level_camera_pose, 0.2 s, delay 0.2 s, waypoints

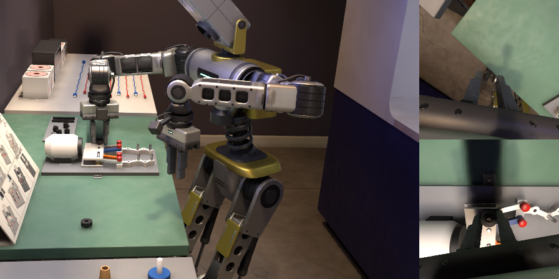R -307 588 1612, 0 100 0, 92 0 39, 27. L -45 516 1222, 0 100 0, -66 0 75, 26. Base. Camera 1547, 2 33 94, 100 -7 0
R423647653500600500592500539027 L489629555500600500434500575026 B500500500

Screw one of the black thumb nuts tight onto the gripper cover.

R423647653500600500585500447015 L489629556500600501434500576026
